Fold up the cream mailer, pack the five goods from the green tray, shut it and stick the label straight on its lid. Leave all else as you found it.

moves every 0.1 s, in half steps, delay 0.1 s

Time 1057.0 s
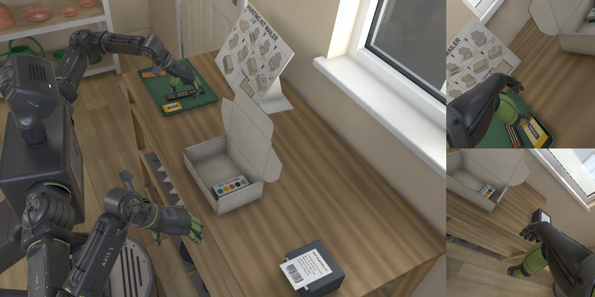C546 R469724392500600500594500533077t515501624i521593626m504593626r488594622l473593608e414711324 L464738556500600500401500488055t515488624i524419625m506418626r490460566l478460559e370703583

L494550534500462500500
L501532508502484499500
L502514499
hold
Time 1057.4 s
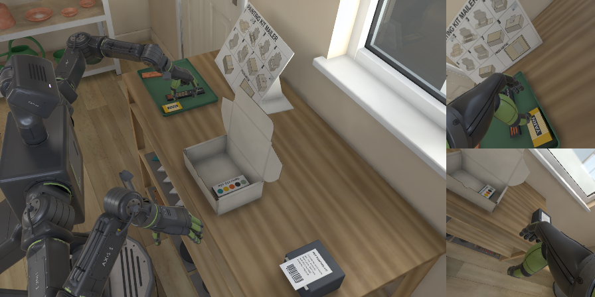C546 R469724392500600500594500533077t515501624i521593626m504593626r488594622l473593608e414711324 L462748565501600500409501458055t515488624i524419625m506418626r490460566l478460559e368707584

L500500500501500502500
hold
hold
hold
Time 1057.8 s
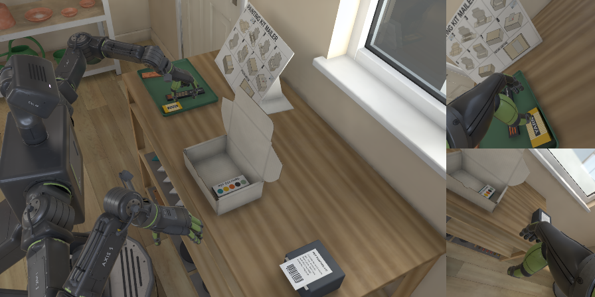C546 R469724392500600500594500533077t515501624i521593626m504593626r488594622l473593608e414711324 L462748565500600500409500458055t515488624i524419625m506418626r490460566l478460559e369706584

hold
L503500508497498503500t500512500i500488500m500488499e506492498
L505504515494494508500t500523499i500480501m500477500e514490497
L506512519495494510500t500522499i500481500m500478500e514492497
L506520517497494509500e512496498
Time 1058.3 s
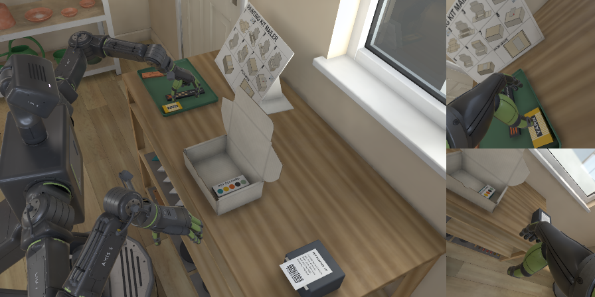C546 R469724392500600500594500533077t515501624i521593626m504593626r488594622l473593608e414711324 L463750567495600497410494456094t515508624i524399626m506398626r490460566l478460559e371705583

L504524511i500495498m500495499e508504499
L501528504
L500526500
L499520498
